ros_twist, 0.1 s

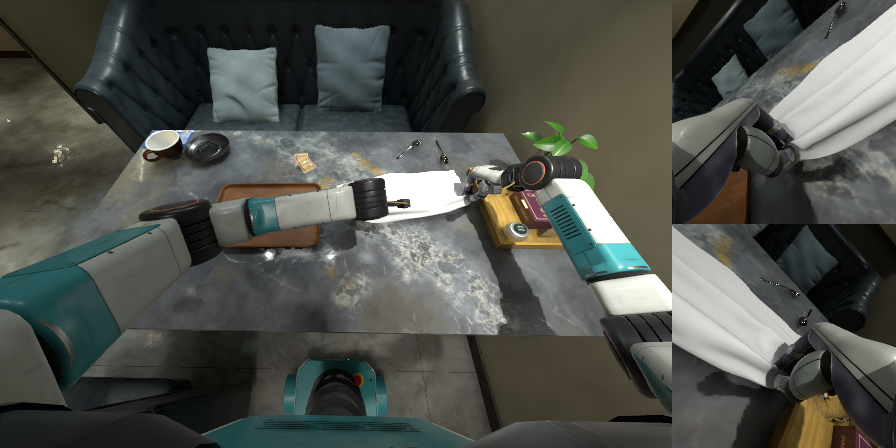R 549 -391 37, -1 1 -100, 98 19 -1, 0, tips 16 40 121, 24 56 121, 6 55 123, -8 29 64, -17 31 57. L 487 -50 37, 1 0 -100, -98 -19 -1, 0, tips 18 -43 120, 24 -56 122, 6 -53 122, -8 -29 64, -17 -31 57. Camera 115 1 563, 53 1 -85, 2 -100 0

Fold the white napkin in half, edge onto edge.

right_twist: {linear: {x: -0.007, y: -0.001, z: 0.019}, angular: {x: 0.00, y: 0.00, z: 0.00}}
right_gripper: {position: 0.000}
right_thumb: {thumb_x: 0.000, thumb_y: 0.000, thumb_z: 0.000}
right_index: {index_x: 0.000, index_y: 0.000, index_z: 0.000}
right_middle: {middle_x: 0.000, middle_y: 0.000, middle_z: 0.000}
right_ring: {ring_x: 0.000, ring_y: 0.000, ring_z: 0.000}
right_little: {little_x: 0.000, little_y: 0.000, little_z: 0.000}
left_twist: {linear: {x: 0.001, y: 0.000, z: 0.006}, angular: {x: 0.00, y: 0.00, z: 0.00}}
left_gripper: {position: 0.000}
left_thumb: {thumb_x: 0.000, thumb_y: 0.000, thumb_z: 0.000}
left_index: {index_x: 0.000, index_y: 0.000, index_z: 0.000}
left_middle: {middle_x: 0.000, middle_y: 0.000, middle_z: 0.000}
left_ring: {ring_x: 0.000, ring_y: 0.000, ring_z: 0.000}
left_little: {little_x: 0.000, little_y: 0.000, little_z: 0.000}
